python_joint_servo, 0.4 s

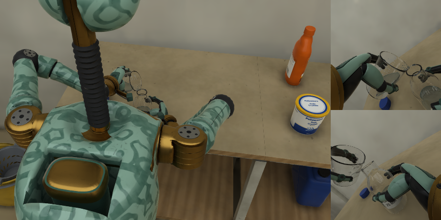R joints 78 23 39 92 -54 60 54, 452 -3 73, 25 95 -17, 97 -26 0, 61, tips 14 4 105, 19 77 105, 4 78 105. L joints 99 29 60 122 14 78 -55, 468 58 154, 48 -16 -86, -88 -9 -47, 59, tips 12 -5 104, 20 -76 105, 6 -76 106. Torso joints 742. Camera -389 -198 892, 71 10 -70, 15 -99 2
right.servo_j([1.363, 0.404, 0.674, 1.601, -0.942, 1.042, 0.944])
right.gripper.move(0.061)
right.move_thumb(0.014, 0.004, 0.105)
right.move_index(0.019, 0.077, 0.105)
right.move_middle(0.004, 0.078, 0.105)
left.servo_j([1.733, 0.511, 1.049, 2.131, 0.239, 1.356, -0.969])
left.gripper.move(0.059)
left.move_thumb(0.012, -0.005, 0.104)
left.move_index(0.020, -0.076, 0.105)
left.move_middle(0.006, -0.076, 0.106)
torso.move(0.742)

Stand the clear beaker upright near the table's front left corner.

right.servo_j([1.362, 0.405, 0.671, 1.598, -0.942, 1.039, 0.945])
right.gripper.move(0.046)
right.move_thumb(0.016, 0.056, 0.087)
right.move_index(0.018, 0.043, 0.099)
right.move_middle(0.004, 0.058, 0.102)
left.servo_j([1.659, 0.696, 1.068, 2.134, 0.102, 1.121, -0.797])
left.gripper.move(0.044)
left.move_thumb(0.013, -0.029, 0.102)
left.move_index(0.020, -0.067, 0.105)
left.move_middle(0.005, -0.064, 0.104)
